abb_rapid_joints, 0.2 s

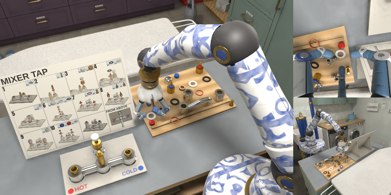R joints -28 35 -5 98 4 47 -28, 499 206 61, -1 0 -100, 64 77 0, 47, tips 0 -32 133, 27 16 133, -28 15 132. Torso joints 531. Base. Camera -121 432 853, 64 -22 -73, -35 -94 -3
MoveAbsJ [-28.4,35.4,-4.5,97.6,3.9,47.4,-27.9], vmax, fine, tool0;
g_MoveTo 46.9;
Set_thumb [0.0,-31.7,132.9];
Set_index [27.0,15.5,132.8];
Set_middle [-27.6,15.3,132.2];
Set_torso [531.5];
Set_base [0.0,0.0,0.0];

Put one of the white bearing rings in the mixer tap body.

MoveAbsJ [-27.4,38.2,-5.3,95.9,4.2,46.2,-27.1], vmax, fine, tool0;
g_MoveTo 47.2;
Set_thumb [0.0,-31.7,133.6];
Set_index [27.1,15.6,132.1];
Set_middle [-27.7,15.3,132.2];
Set_base [0.0,-0.1,0.0];
